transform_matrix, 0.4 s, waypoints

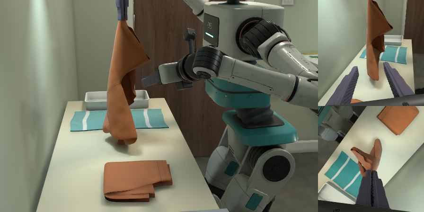R 448 -5 1215, 0 0 -100, 87 50 0, 3. L 367 255 1057, 35 -86 -37, -92 -39 1, 61. Base. Camera 512 1385 1344, -13 -94 -30, -99 13 0
right matrix: -0.501 0.865 0.000 0.448 0.865 0.501 -0.004 -0.005 -0.004 -0.002 -1.000 1.215; gripper: 0.003
left matrix: 0.157 -0.922 0.355 0.367 -0.339 -0.387 -0.857 0.255 0.928 0.014 -0.373 1.057; gripper: 0.061
base: 0.000 0.000 0.000

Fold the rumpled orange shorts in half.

right matrix: -0.502 0.865 0.000 0.448 0.865 0.502 -0.004 -0.005 -0.004 -0.002 -1.000 1.216; gripper: 0.001
left matrix: 0.058 -0.984 0.171 0.377 -0.309 -0.181 -0.934 0.183 0.949 0.002 -0.314 1.019; gripper: 0.051
